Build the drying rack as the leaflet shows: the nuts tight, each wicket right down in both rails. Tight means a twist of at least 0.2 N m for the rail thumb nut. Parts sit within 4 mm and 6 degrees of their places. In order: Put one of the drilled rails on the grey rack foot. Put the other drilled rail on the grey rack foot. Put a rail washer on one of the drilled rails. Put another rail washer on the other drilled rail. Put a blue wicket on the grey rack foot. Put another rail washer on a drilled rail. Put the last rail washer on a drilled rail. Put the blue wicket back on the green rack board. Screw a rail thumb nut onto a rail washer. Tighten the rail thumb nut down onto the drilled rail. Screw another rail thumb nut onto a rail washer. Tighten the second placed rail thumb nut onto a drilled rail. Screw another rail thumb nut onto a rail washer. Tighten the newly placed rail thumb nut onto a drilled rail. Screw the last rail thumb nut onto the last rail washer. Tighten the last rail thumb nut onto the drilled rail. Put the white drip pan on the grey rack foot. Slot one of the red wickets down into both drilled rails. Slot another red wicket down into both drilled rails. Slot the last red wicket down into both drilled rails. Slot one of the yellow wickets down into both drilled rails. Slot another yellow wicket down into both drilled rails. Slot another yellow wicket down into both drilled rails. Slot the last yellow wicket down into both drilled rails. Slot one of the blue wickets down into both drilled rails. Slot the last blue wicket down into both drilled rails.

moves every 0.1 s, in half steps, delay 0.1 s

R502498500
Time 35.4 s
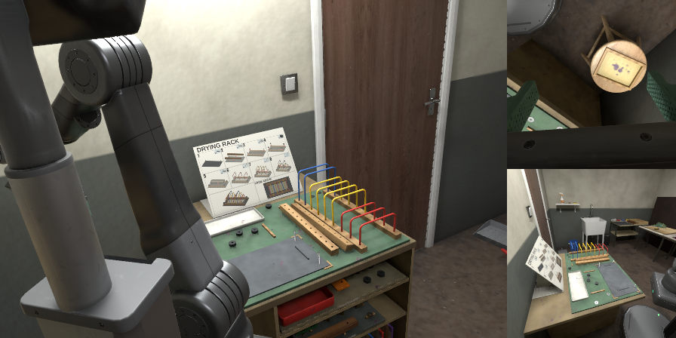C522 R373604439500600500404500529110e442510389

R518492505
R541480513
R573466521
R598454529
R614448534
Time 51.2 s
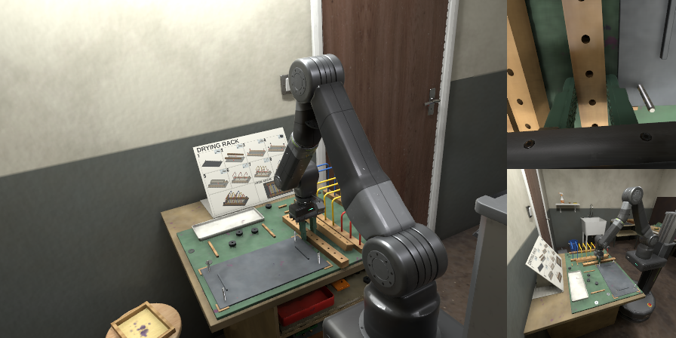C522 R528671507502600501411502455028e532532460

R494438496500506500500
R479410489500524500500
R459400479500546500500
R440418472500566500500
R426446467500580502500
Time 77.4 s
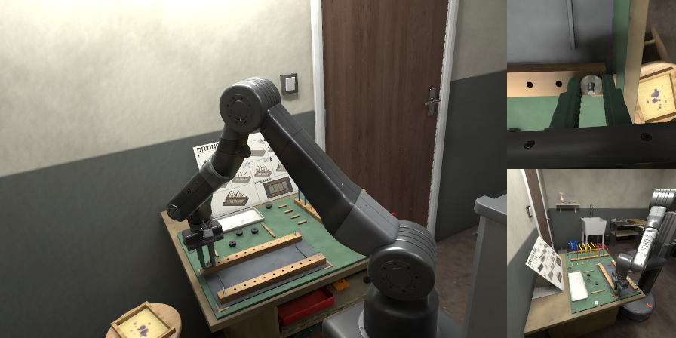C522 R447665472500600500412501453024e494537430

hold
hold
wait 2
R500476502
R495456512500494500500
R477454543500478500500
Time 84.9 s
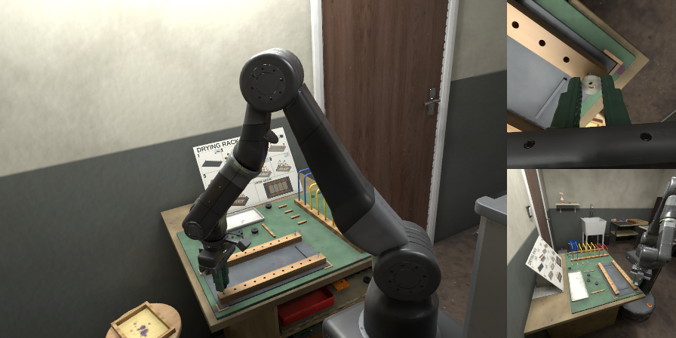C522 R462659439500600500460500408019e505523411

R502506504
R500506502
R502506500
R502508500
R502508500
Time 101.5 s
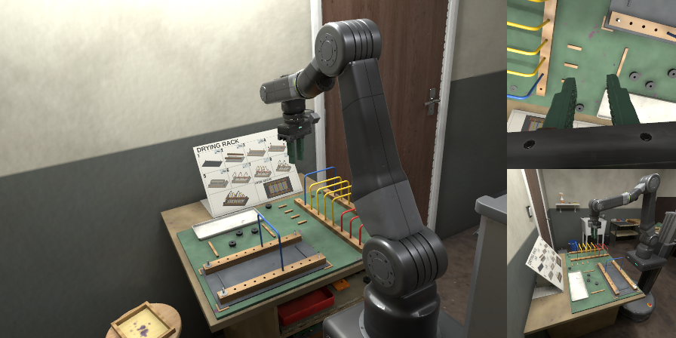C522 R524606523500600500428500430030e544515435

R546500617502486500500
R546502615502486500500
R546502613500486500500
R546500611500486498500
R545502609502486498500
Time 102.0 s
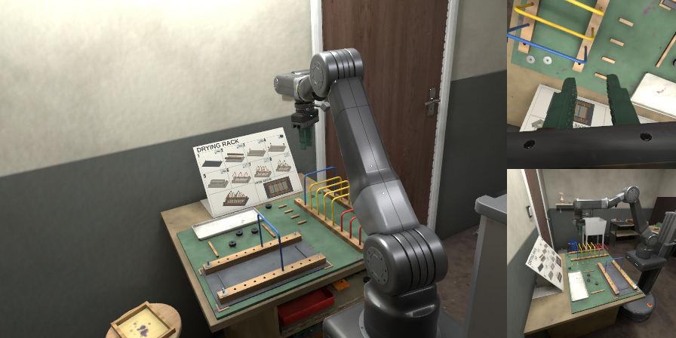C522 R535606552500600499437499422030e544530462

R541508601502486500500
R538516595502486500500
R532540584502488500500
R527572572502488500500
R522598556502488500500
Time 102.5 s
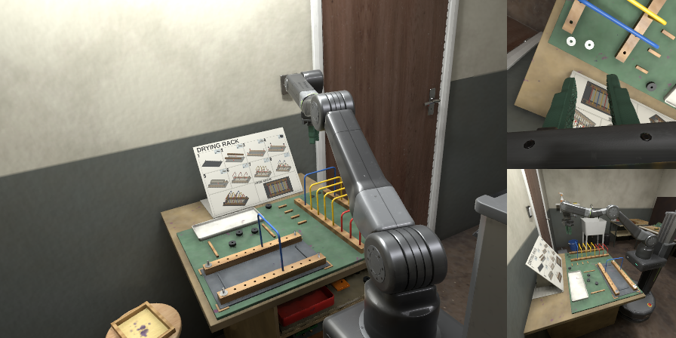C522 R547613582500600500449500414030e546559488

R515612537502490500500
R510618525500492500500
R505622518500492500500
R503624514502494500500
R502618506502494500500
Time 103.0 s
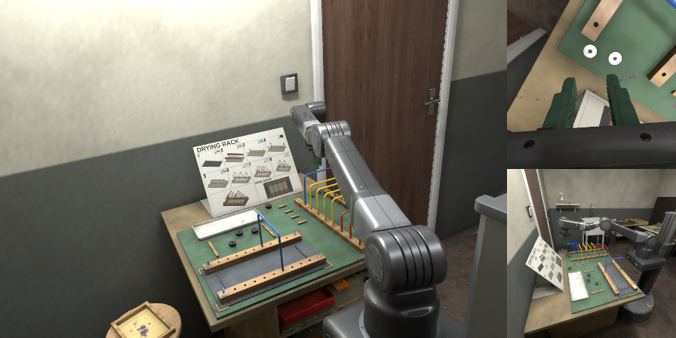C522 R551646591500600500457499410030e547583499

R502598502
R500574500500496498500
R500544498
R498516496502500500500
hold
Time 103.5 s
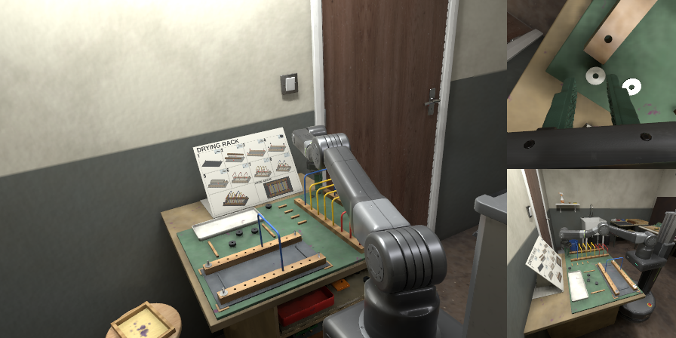C522 R551667592501600500460500408030e547593501

hold
hold
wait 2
R498496496
R496496494
hold
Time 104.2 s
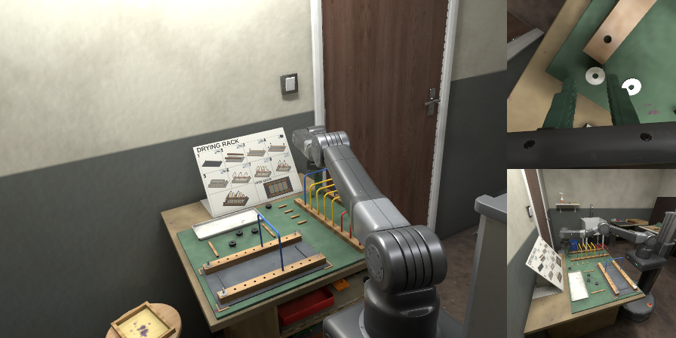C522 R551667592500600500460500408030e547591501

hold
R500500498
R500502498
R500506496
R498508494
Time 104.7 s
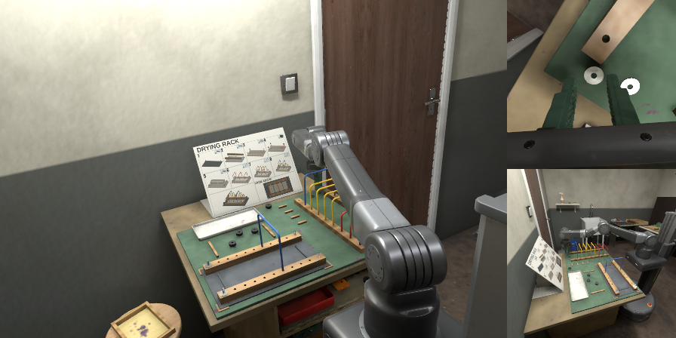C522 R551667592500600500460500408030e547591501

R498508494
R498506494
R498508496
R498508498
R498508498
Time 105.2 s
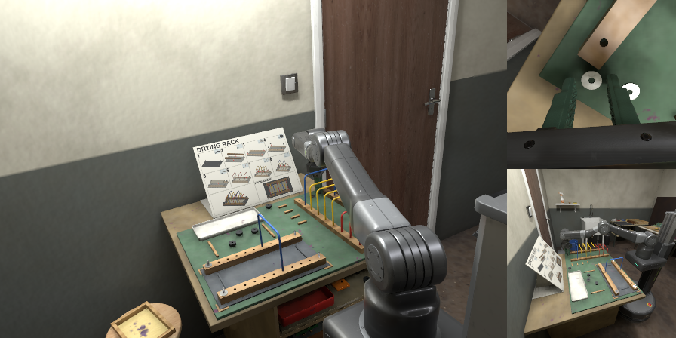C522 R551669591500600500460500408030e547590501

R498506498
R500506496
R500506496
R500506496
R498508498
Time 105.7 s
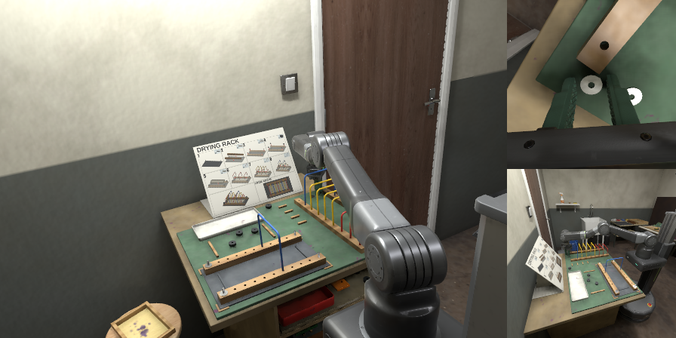C522 R551672591500600500460500408030e547592501

R500498498
hold
hold
hold
hold
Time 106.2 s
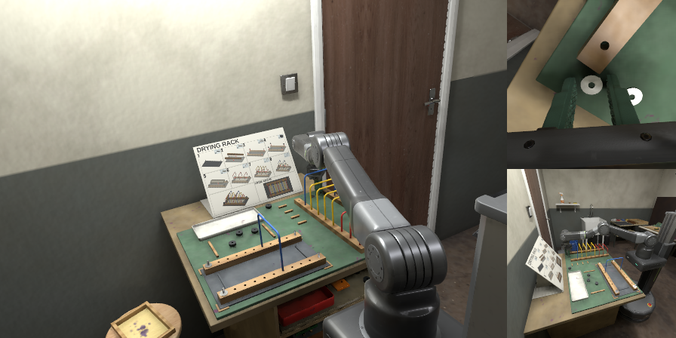C522 R551672591500600500460500408030e547592501

hold
R498498496500500500497
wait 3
R500498498500500500497
hold
R500498498500500500497
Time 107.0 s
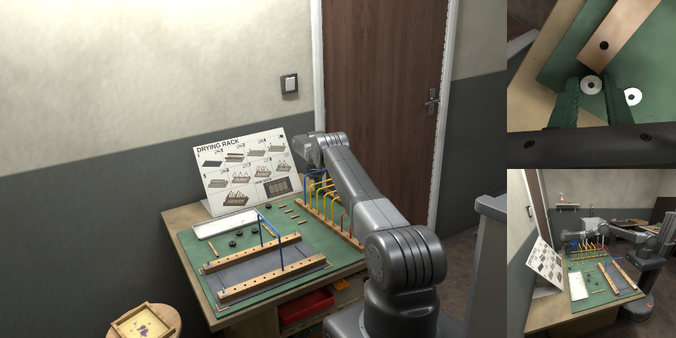C522 R551672591500600500460500408024e547592501

hold
R498498498500500500497
hold
hold
hold
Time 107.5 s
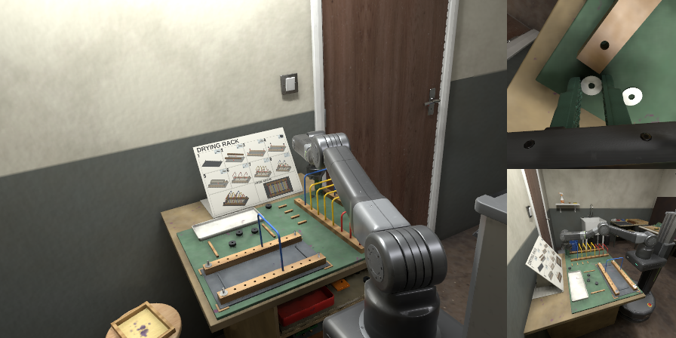C522 R551672591500600500460500408020e547592501

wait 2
R500472496500500500490
R500440496500498500490
R499408492502498500490
R495392486500498500500
R494382474500496500500
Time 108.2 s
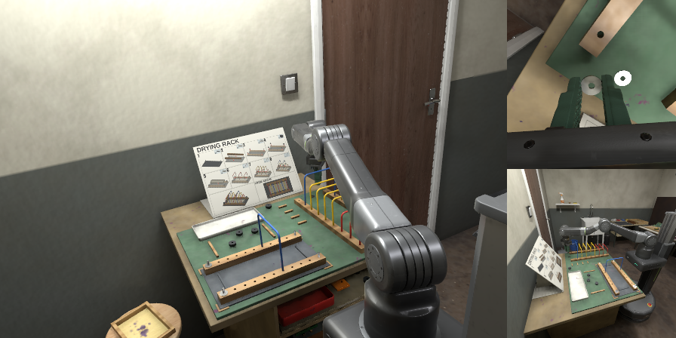C522 R550657591500600501461501408020e547585499

R493386459500496500500
R490398437500496500500
R488418417498496500500
R485448399498496500500
R482474386500494500500
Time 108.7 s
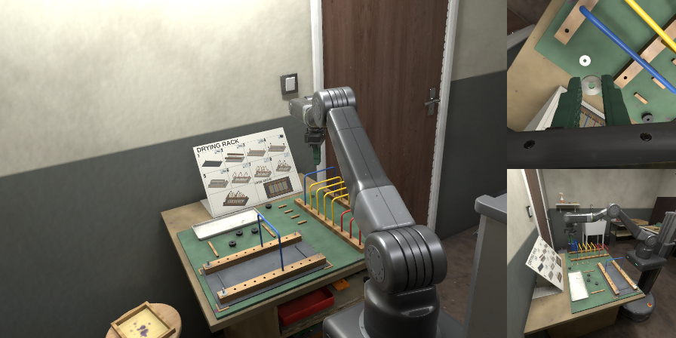C522 R548632577500600500464500407019e547556486

R480490382500494500500
R480496380498496498500
R480500380498496498500
R478498380498494500500
R478496378
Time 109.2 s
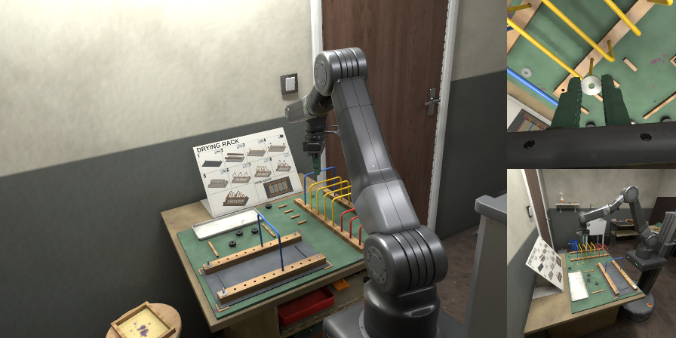C522 R542629542501600501469501405019e546530462

R478498378498496500500
R480498378500494500500
R482498380500494500500
R482498380498494500500
R480502380
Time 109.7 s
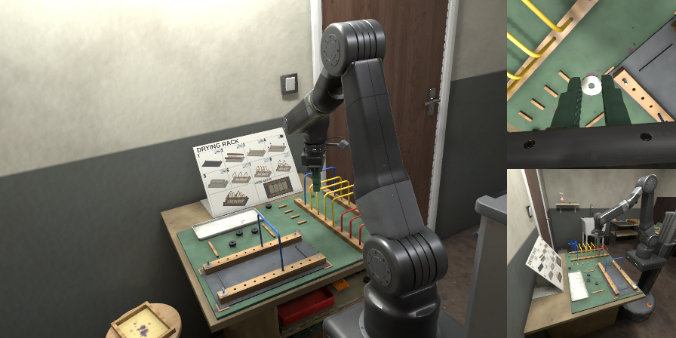C522 R537629509501600501474501403019e547516438

R480506378498496502500
R480516380498494502500
R481540394500494500500
R484568413500494500500
R490592439
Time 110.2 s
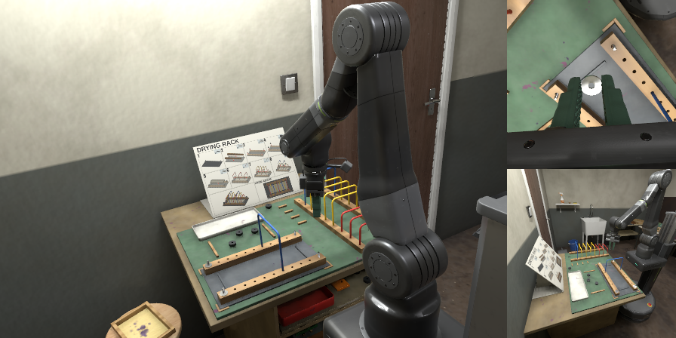C522 R532634480501600501478501402019e549509418

R496602466498496500500
R499586484
R498560494500498502500
R500530498
R502510500
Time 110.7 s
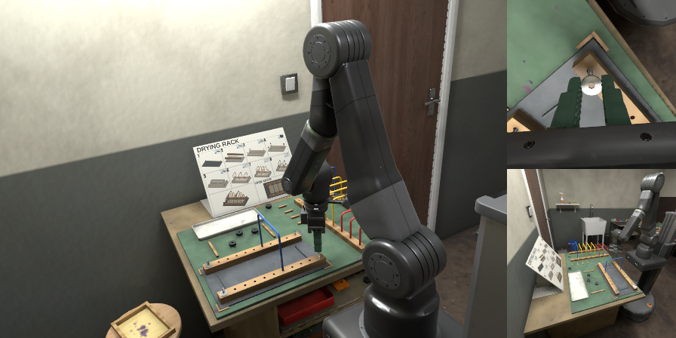C522 R530658471500600499482499402019e538515432

hold
hold
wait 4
R502500500
hold
R500500500
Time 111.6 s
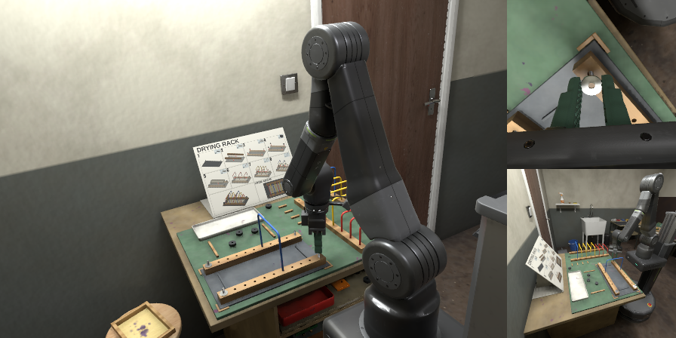C522 R531659471500600500481500402019e537516433

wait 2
R500502498
R502506498
R502508500
R500506500
R500506498
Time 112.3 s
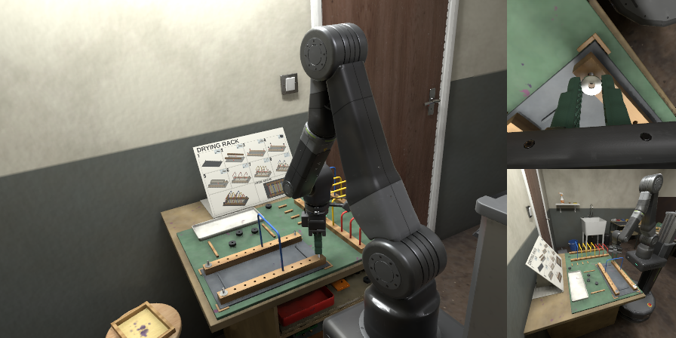C522 R531660471500600500481500402019e536516434

R500508498
R500510500
R500510500
R500510498
R500510498
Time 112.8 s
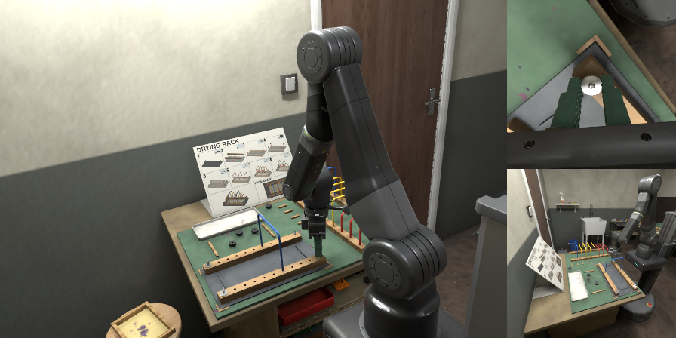C522 R531662471500600500481500402019e535518437

R500510500
R502508500
hold
hold
R500500498
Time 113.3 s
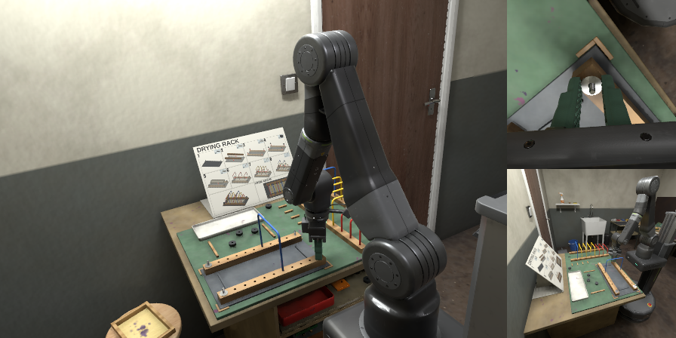C522 R531665471500600500481500402019e533519439

hold
hold
hold
R500498498500500500514
R500498498500500500510
hold
R502500500
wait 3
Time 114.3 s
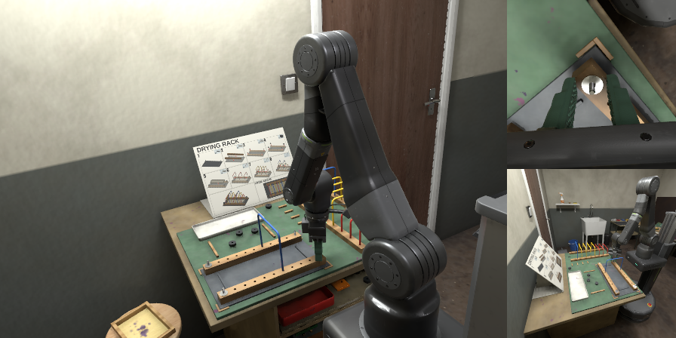C522 R531665471500600500481500402029e533519439

hold
R500470500500498500500
R500438500
R500408506502496500500
R501390514500494500500
R504384530500494500500
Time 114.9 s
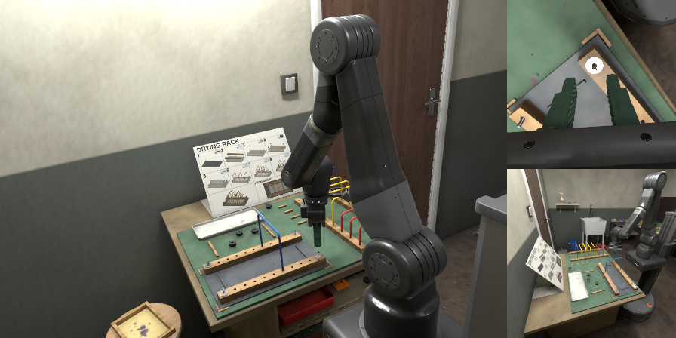C522 R531649472500600500484500401029e541513428

R507392551500492500500
R509414577500490498500
R509440599500490498500
R510470615498490500500
R512490621500490500500
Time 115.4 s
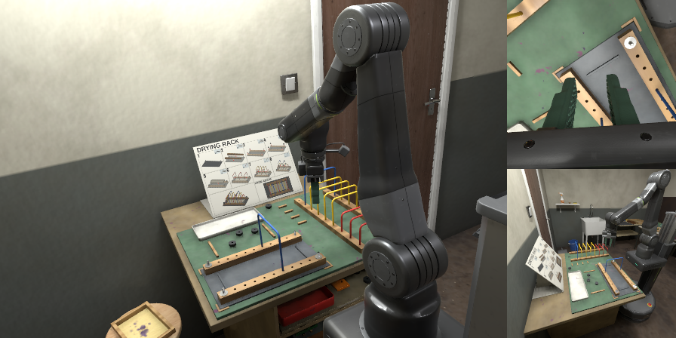C522 R533626492500600500493500400029e550510419

R513500625500490500500
R514502623500490500500
R514502623502490500500
R514498623502490500500
R514498621502490500500
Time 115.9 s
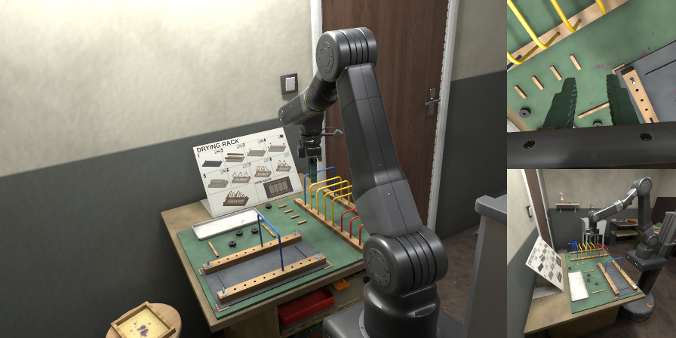C522 R536625527500600499502499400029e545519445

R514500619502490500500
R514500617502490500500
R512500619502490500500
R512510619502490500500
R512526615502490500500
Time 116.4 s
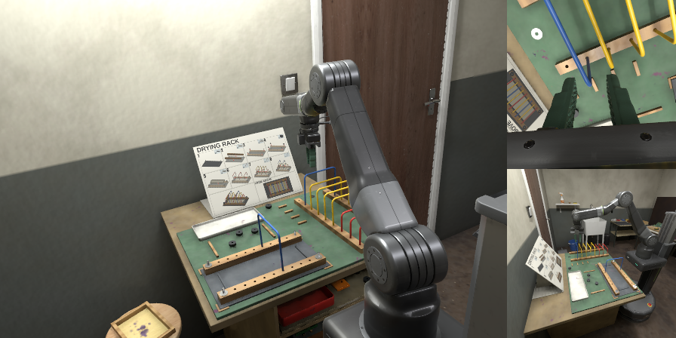C522 R540625557500600499511499401029e544537470

R511556599502490500500
R509584579502490500500
R504604552502490500500
R504610530502492500500
R501598512
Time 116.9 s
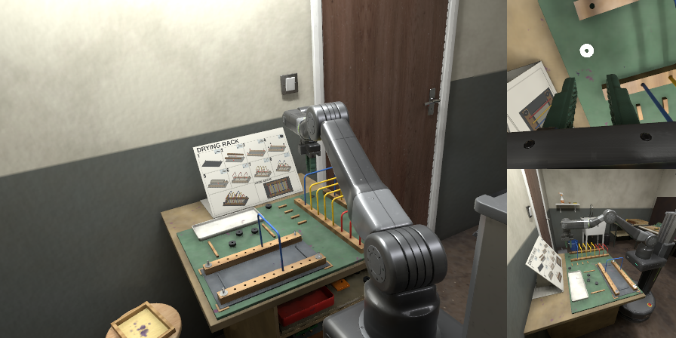C522 R542647583500600499522499402029e543567492

R500582500502498500500
R498564496
R498548496
R498524498
R500506498
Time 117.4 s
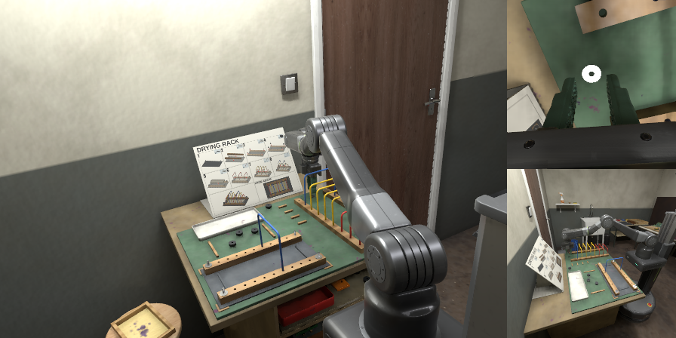C522 R543666584500600500523500403029e543577496

hold
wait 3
R498498496
hold
hold
hold
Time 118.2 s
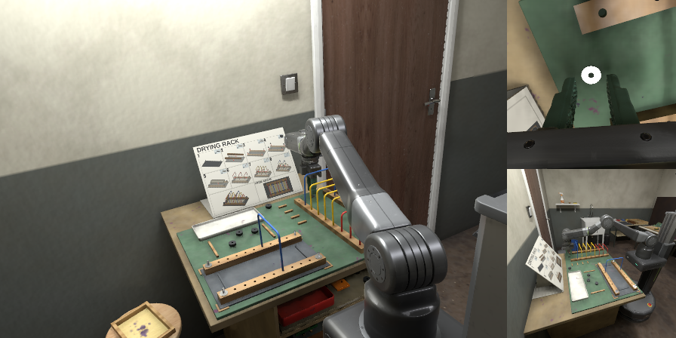C522 R543666584500600500523500403029e543577496

R500500498
R500504498
R500508498
R500508498
R500508498
R500508498
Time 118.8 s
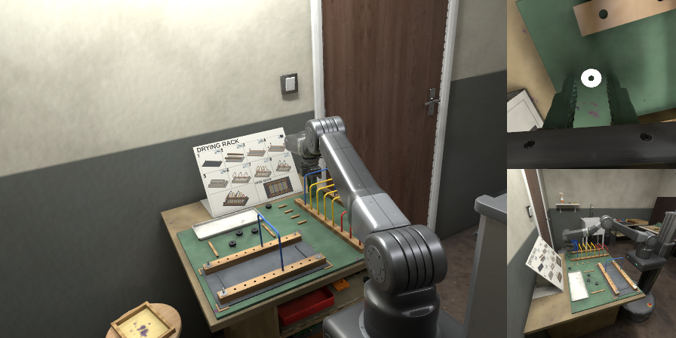C522 R543668584500600500523500403029e543578496

R500508498
R500508498
R500508498
R498508498
R498508498
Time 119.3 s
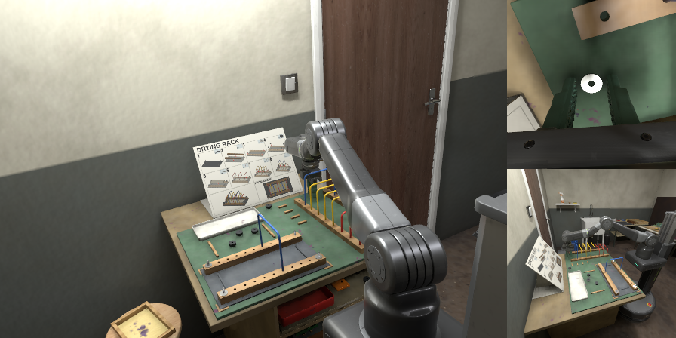C522 R543671584500600500523500403029e543580497

R498506498
R500506498
R500498498
hold
hold
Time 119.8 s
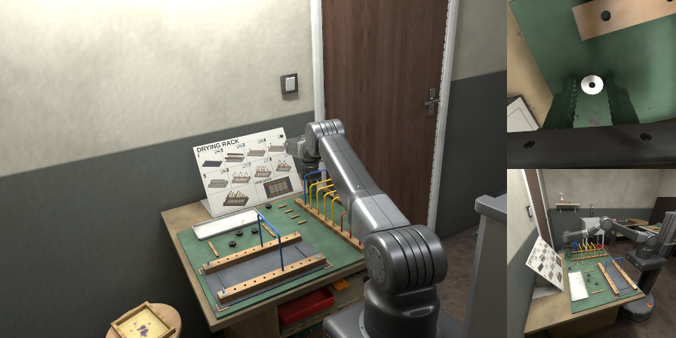C522 R543672584500600500523500403029e543580497

hold
hold
hold
R500498496500500500497
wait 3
R500498498500500500497
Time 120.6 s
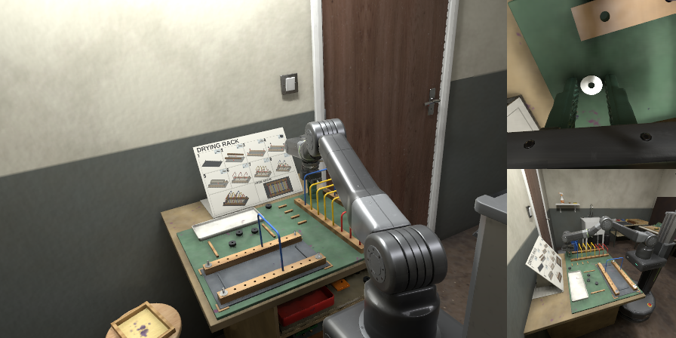C522 R543672584500600500523500403027e543580497

hold
R498498498500500500497
hold
R498498498500500500497
R500498498
hold
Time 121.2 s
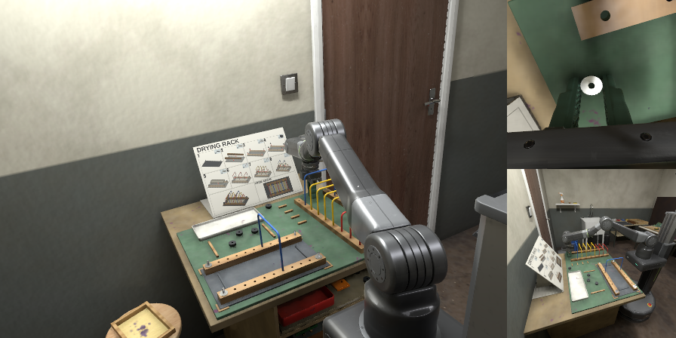C522 R543672584500600500523500403021e543580497

hold
R500468498502500500490
R498436496502500500490
R497402492500500500490
R495384484
R492374473500498500500
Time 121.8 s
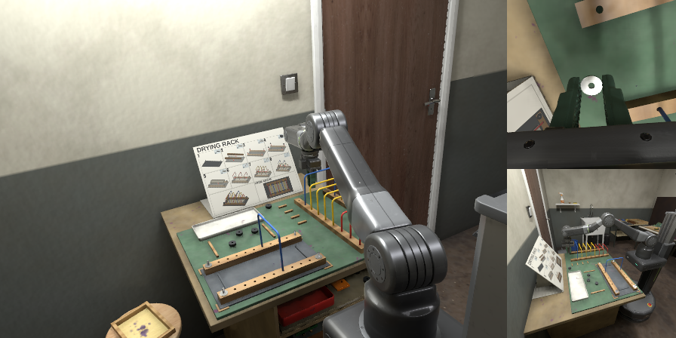C522 R542656583500600500523500403021e543573495

R487378461500496500500
R480392440500496500500
R473412420498496500500
R467444399498494500500
R462476383498492500500
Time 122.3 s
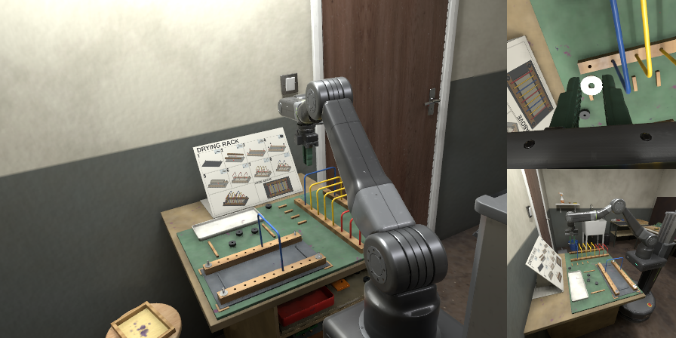C522 R537628567500600501527501404021e542548480

R458492377498492500500
R458498377500492500500
R462500377500492500500
R464500377498492500500
R462506379498492500500
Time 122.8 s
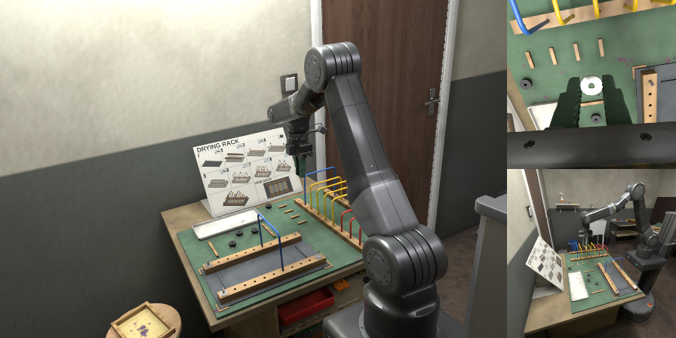C522 R526627534500600501534501406021e540526455

R462518383498494500500
R469548398498494500500
R476580416500494500500
R484604443
R490612465500498502500
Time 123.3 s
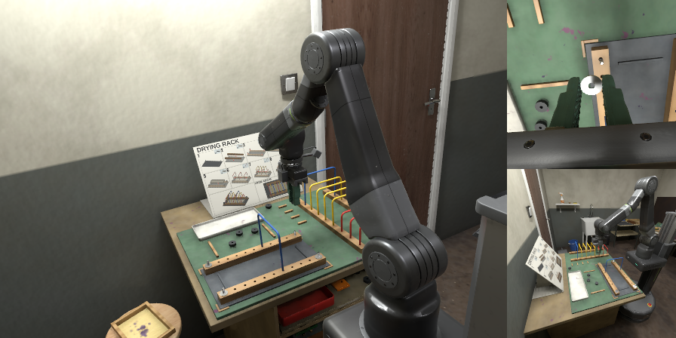C522 R518637508500600500539500408021e537519440

R495594484
R498566494
R500534496500500500500
hold
R502498498
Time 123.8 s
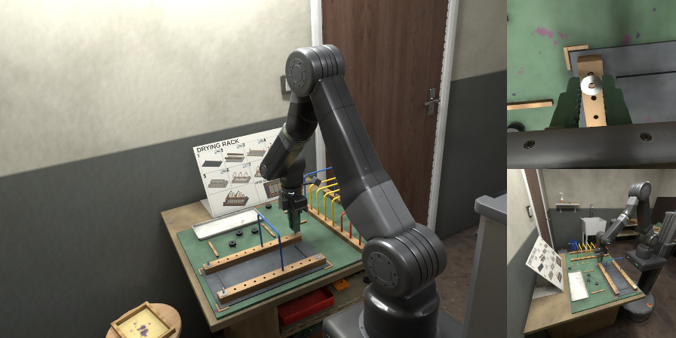C522 R516660503500600499540500408021e530526450

hold
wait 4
R502500500
hold
hold
hold
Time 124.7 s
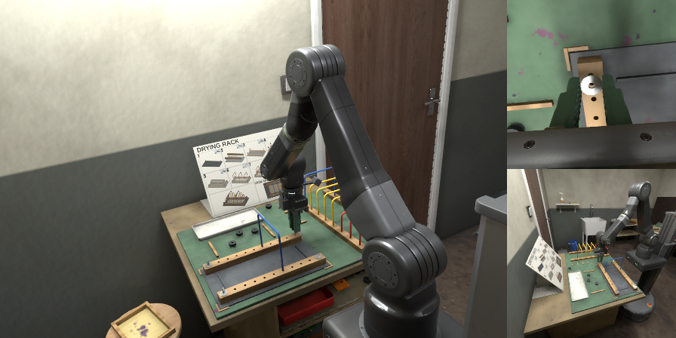C522 R517660503500600500540500408021e530526450

R500500498
R498502498
R498504498
R498504498
R500506498
R500508498
R500508498
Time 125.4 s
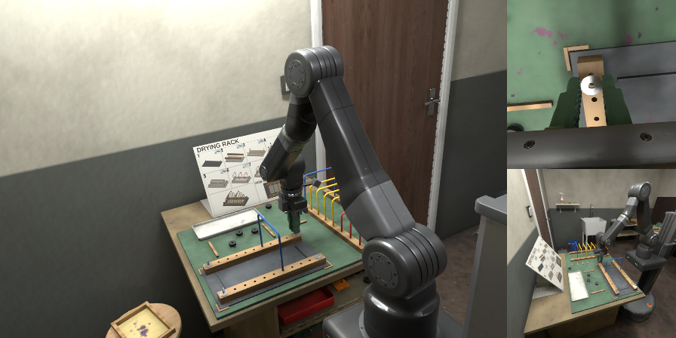C522 R516661503500600500540500408021e529527451

R500510498
R500508498
R500508498
R500510498
R500510498
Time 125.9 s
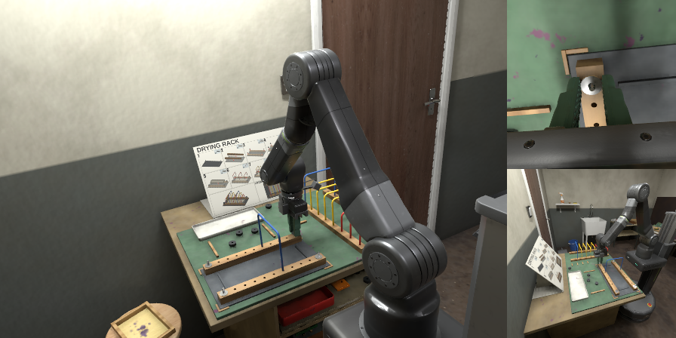C522 R516663503500600499540500408021e528528452

R500506500
hold
hold
R500500498502500500515
R500500498502500500508
